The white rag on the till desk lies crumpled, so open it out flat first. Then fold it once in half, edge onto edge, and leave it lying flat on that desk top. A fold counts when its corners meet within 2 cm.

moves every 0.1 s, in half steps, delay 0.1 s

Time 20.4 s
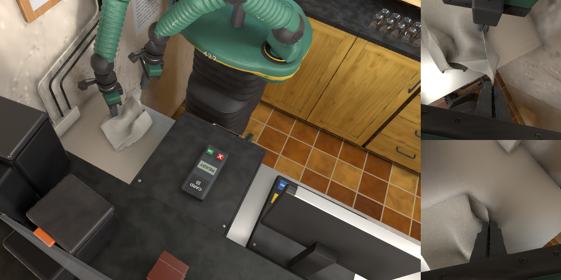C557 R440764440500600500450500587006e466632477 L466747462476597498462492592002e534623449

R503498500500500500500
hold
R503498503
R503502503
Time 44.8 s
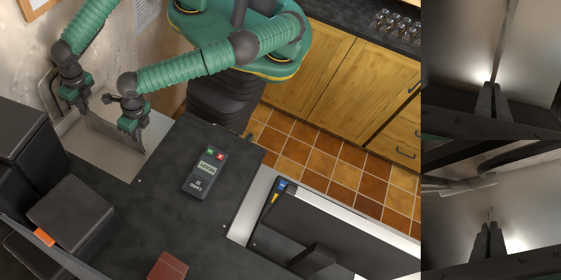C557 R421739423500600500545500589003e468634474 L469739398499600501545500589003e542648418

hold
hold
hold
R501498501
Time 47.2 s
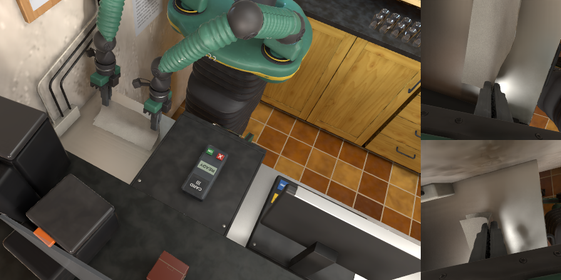C557 R434759448491598482544520587003e465622487 L482759424490598482544520588003e540633428

R515532522 L514532524
R510524515 L512524517
R509514511500500500517 L509516511500500500517
R509504511501500499500 L508504512503500497500
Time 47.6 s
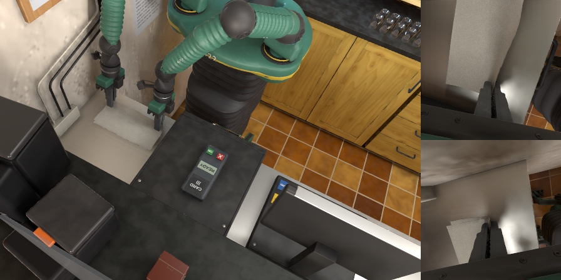C557 R436765452491598482544520587007e461625487 L483765427490598483544520588010e537635430

R509496514506500497528 L509498514507500495525
R509492517510500495500 L510494515508500497500
R512490519510500495516 L513492518510500495516
R514490521510500495500 L514490521511500494500
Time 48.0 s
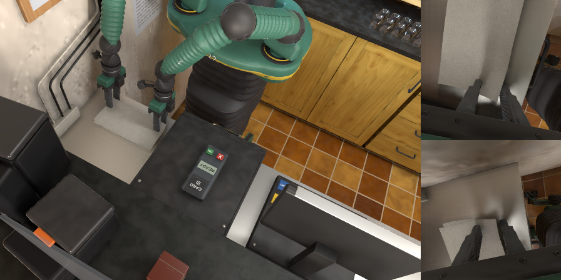C557 R437764455494599487545514588049e463625486 L485764431494599488545514588049e538636428

R514492521510500495500 L514492521510500495500
R509494514508500497500 L509494514507500498500
hold
R501496501
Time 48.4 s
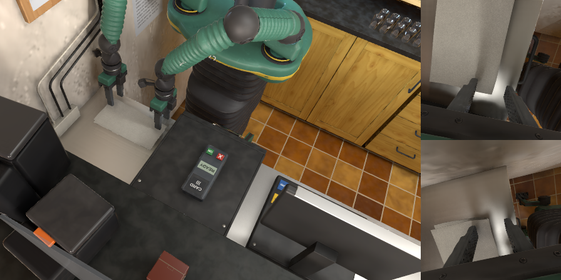C557 R439764458496600492545509589050e466624485 L487763433496600493545508589050e540636426

hold
hold
hold
R504484501501500499506 L503484503501502499506
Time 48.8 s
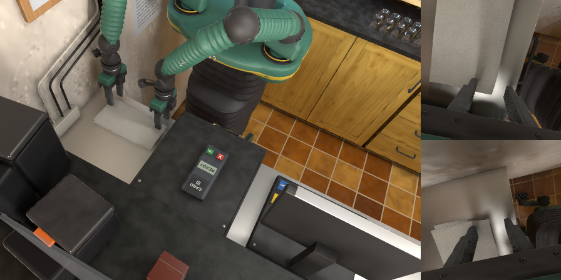C557 R439763458496600492545508589050e466624485 L487763433496600493545508589050e540636426

R506468500506500497522 L503468503506502497521
R507446495508500497500 L503448497510500495500
R507430490510500495521 L500430492510500495520
R505416477508500497500e537468510 L495416482507500495500
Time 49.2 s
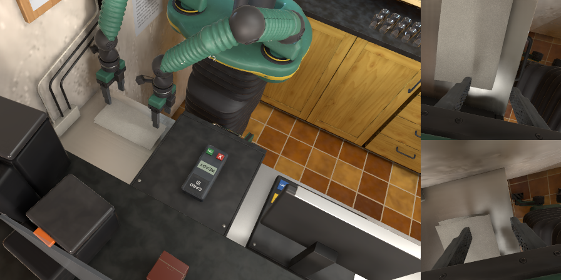C557 R439754457499600497545503589086e472619485 L486754433498600498545502589085e545633424

R500412467507500498519 L489414474506500497519
R497418462 L486418468e526488489
R496428461501500499507 L485428467501500499507
R496444469 L488444472
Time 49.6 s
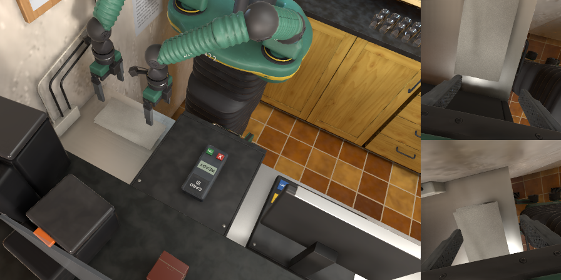C557 R438737449500600500545500589110e478613488 L483737427500600501546500589110e551629423

R498462479 L491462483
R501480490 L497480494
L501492499
L503498500
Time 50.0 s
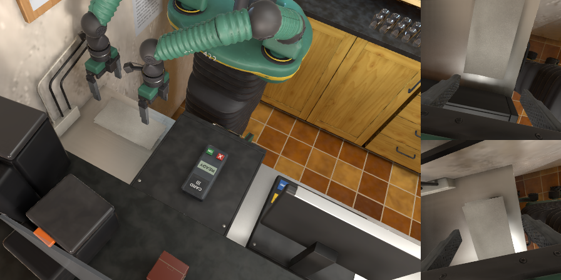C557 R438732446500600500545500589110e480612488 L482732424500600501546499589110e552628423

R501498501
hold
hold
hold
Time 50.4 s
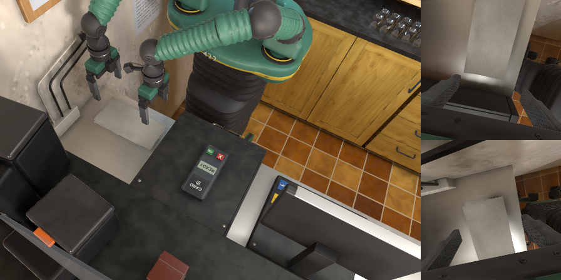C557 R438733446500600500545500589110e480612488 L482732424500600501545499589110e552628423

hold
hold
hold
hold
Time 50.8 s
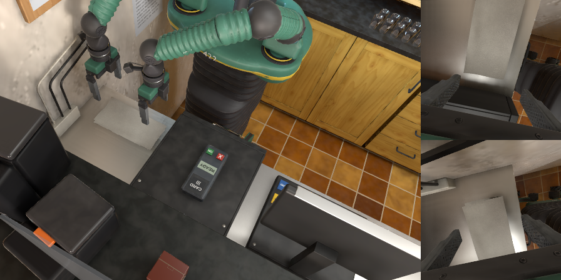C557 R438733446500600500545500589110e480612488 L482732424500600501545499589110e552628423

hold
hold
hold
hold
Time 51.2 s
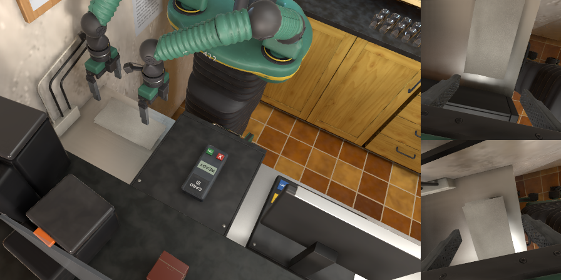C557 R438733446500600500545500589110e480612488 L482732424500600501545499589110e552628423

hold
hold
hold
hold
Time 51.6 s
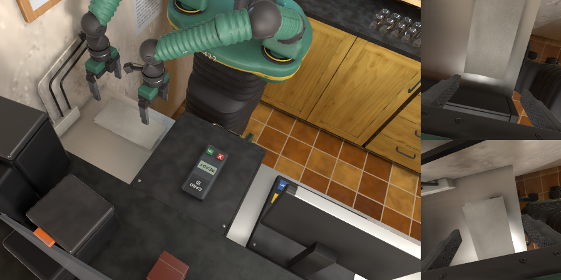C557 R438733446500600500545500589110e480612488 L482732424500600501545499589110e552628423

done
